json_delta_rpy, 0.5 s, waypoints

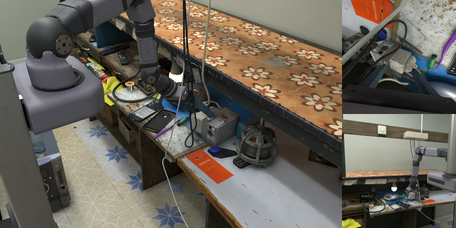R 586 54 86, 68 -25 -69, -6 92 -39, 92. Camera -134 -799 787, 47 70 -54, 83 -56 0

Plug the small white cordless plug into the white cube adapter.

{"arm": {"position": {"x": -10.8, "y": -3.1, "z": -14.0}, "rotation": {"roll": 1.2, "pitch": 4.8, "yaw": 6.3}, "grip": 0.78}}
